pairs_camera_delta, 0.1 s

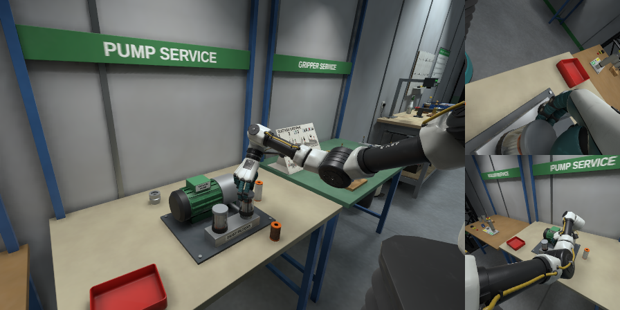R 55 154 865, -9 92 38, -45 30 -84, 49, tips 15 11 125, 24 75 125, 6 75 125, -10 43 56, -22 42 51. Base. Camera 593, 4 -94 -35

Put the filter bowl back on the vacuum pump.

position x=+1 y=+9 z=+4 rotation rx=+0.1 ry=+0.1 rz=+0.0 grip=-14 thumb thumb_x=+2 thumb_y=+34 thumb_z=-7 index index_x=-2 index_y=-17 index_z=-4 middle middle_x=+0 middle_y=-17 middle_z=-5 ring ring_x=+0 ring_y=+0 ring_z=+0 little little_x=+0 little_y=+0 little_z=+0 | base forward=+0 left=+0 turn_left=+0.0
